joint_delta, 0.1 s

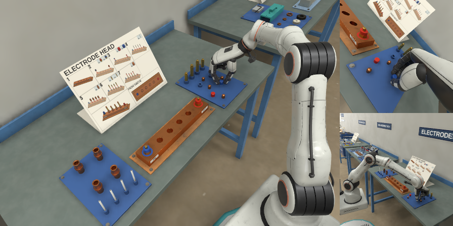R joints 42 32 83 22 70 -111, 622 -320 22, 0 0 -100, 86 51 0, 13, tips 21 47 177, 34 81 178, 9 82 178, -14 57 94, -30 56 85. Torso joints 408. Base. Camera 46 449 826, 54 -41 -73, -66 -75 -7

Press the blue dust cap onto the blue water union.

R498491506501494512487t503525492i498493496m499490495r500500496l501500496 B500500500
